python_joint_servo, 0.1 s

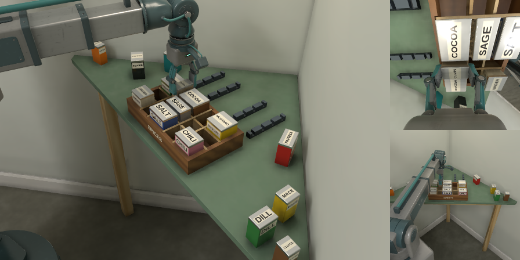R joints -31 91 99 105 0 -91 76, 622 336 88, 0 -1 -100, -72 -70 0, 54. Torso joints 630. Camera 782 -543 711, -11 74 -66, 99 14 0
arm.servo_j([-0.533, 1.594, 0.099, 0.105, -0.005, -1.597, 1.332])
arm.gripper.move(0.054)
torso.move(0.630)

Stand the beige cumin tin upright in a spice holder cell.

arm.servo_j([-0.535, 1.577, 0.099, 0.104, -0.005, -1.580, 1.334])
arm.gripper.move(0.045)
